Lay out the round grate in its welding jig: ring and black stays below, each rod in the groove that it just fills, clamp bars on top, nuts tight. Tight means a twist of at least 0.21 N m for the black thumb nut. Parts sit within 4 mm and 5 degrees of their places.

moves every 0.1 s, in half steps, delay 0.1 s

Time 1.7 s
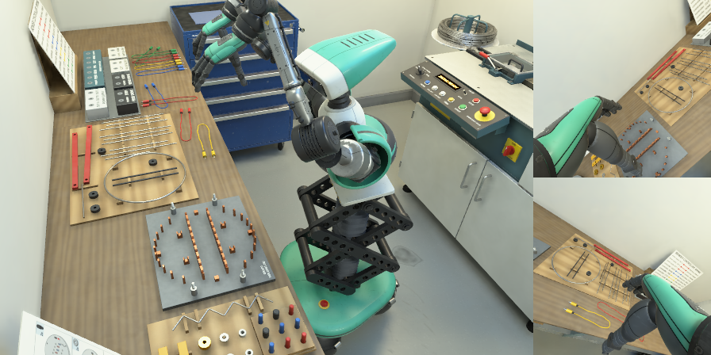C539 R458653599500600500401500485096t515488623i521606624m504606625r487607622l472604602e502666658 L472630503499600500599501516096t515512623i521394624m504394625r487393622l472396602e531647465

R498460500e504464493 L498460500e503462507
R498464500e503466495 L498464500e503464505
R498464500e504466493 L496464499e503464505
R498464500e502468492 L498466500e503466505
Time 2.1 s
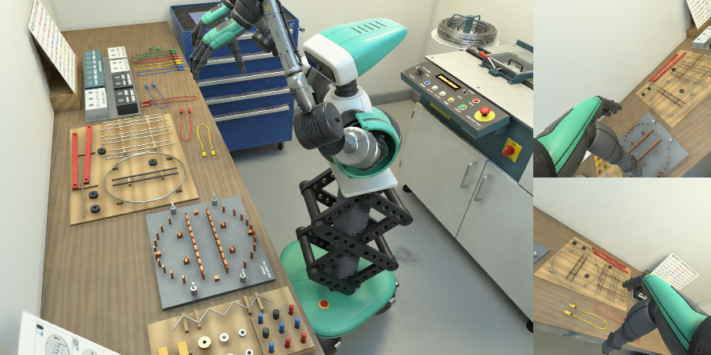C539 R457645599500600500401500485096t515488623i521606624m504606625r487607622l472604602e503659657 L471621503499600500599501516096t515512623i521394624m504394625r487393622l472396602e532639466

R498466500e498472489 L498466500e501468506
R498470500500500498500e498474491 L496470499500500498500e501468504
R496478499e502476499 L496478499e503470497
R496490499 L496490499
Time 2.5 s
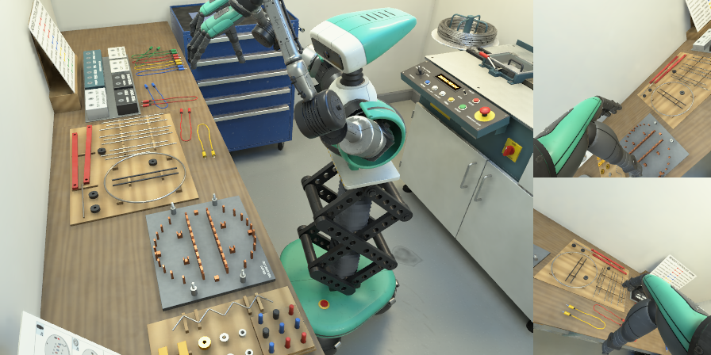C539 R457638599501600500401501485096t515488623i521606624m504606625r487607622l472604602e503652655 L471615502500600500599500516096t515512623i521394624m504394625r487393622l472396602e532632467

R498500500 L498498500
hold
hold
hold
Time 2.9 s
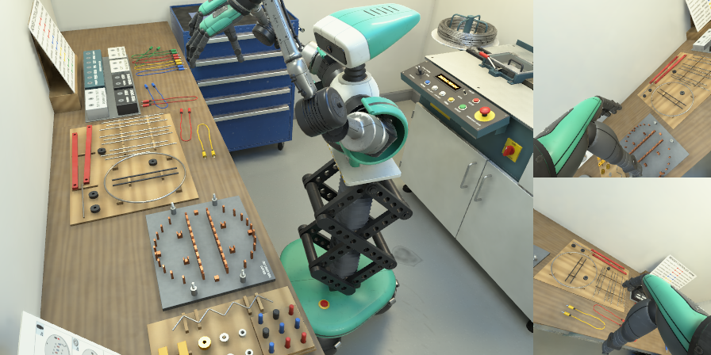C539 R456638599501600500401501485096t515488623i521606624m504606625r487607622l472604602e503651655 L470614502500600500599500516096t515512623i521394624m504394625r487393622l472396602e533630467

hold
B500499502
B500497509
B501493520
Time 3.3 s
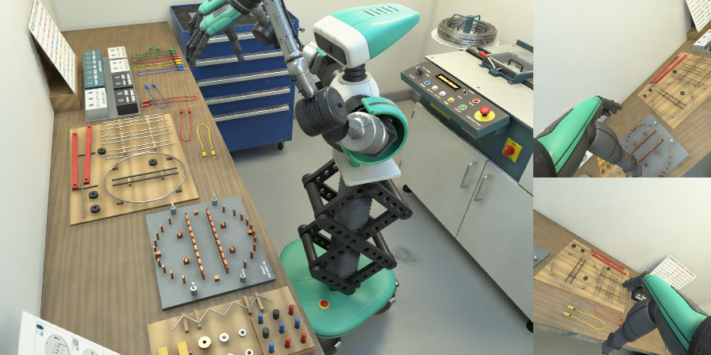C539 R456637598501600500401501484096t515488623i521606624m504606625r487607622l472604602e503651655 L471614502500600500599500516096t515512623i521394624m504394625r487393622l472396602e533630467

B503489530
B504486539
B504483548
B504479557
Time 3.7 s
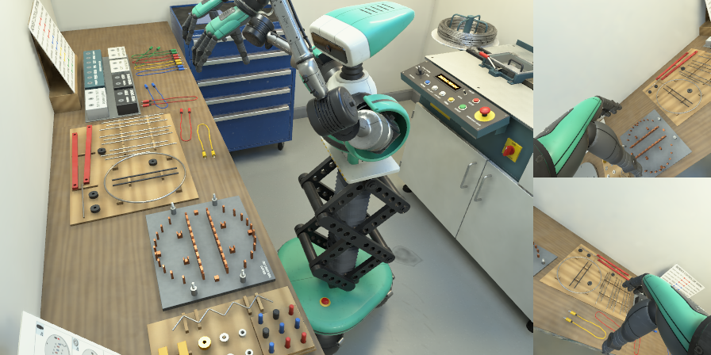C539 R451638591501600500403501475096t515488623i521606624m504606625r487607622l472604602e494651653 L475614496500600500597500526096t515512623i521394624m504394625r487393622l472396602e539630467

B505477565
B506475571
B507473575
B508472578
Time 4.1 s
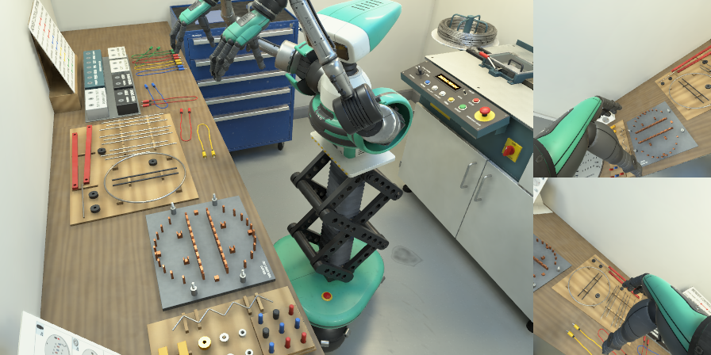C539 R444637574501600500410501456096t515488623i521606624m504606625r487607622l472604602e475651644 L486614486500600500590500544096t515512623i521394624m504394625r487393622l472396602e554630470

B508471581
B508471582
B507472580
B507473578
